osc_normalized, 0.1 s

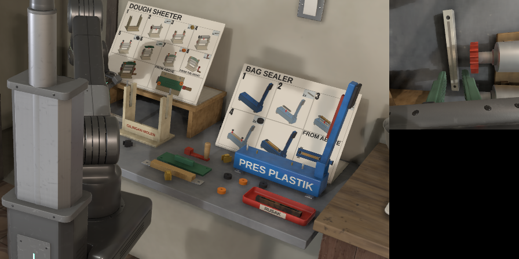R 723 284 36, 21 -5 -98, -94 25 -22, 26. Base. Camera -1113 -568 866, 88 24 -40, 30 -95 10

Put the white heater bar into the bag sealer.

[0.005, 0.001, -0.026, 0.000, 0.000, 0.000, 0.53, 0.000, 0.000, 0.000]
